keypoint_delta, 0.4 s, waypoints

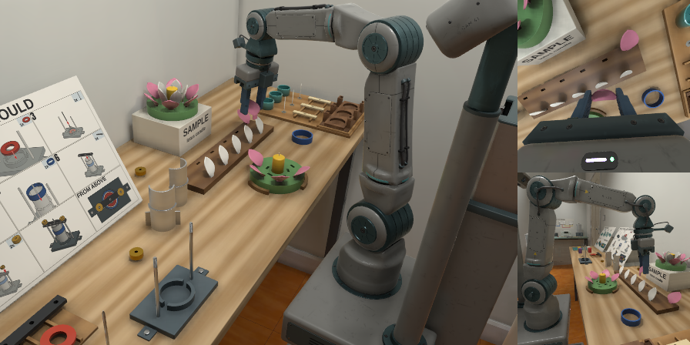R 16 531 1190, -8 99 7, 72 1 70, 44. Camera 649, 3 52 85, 100 -6 0

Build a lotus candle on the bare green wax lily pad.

R528499459498500537519499485
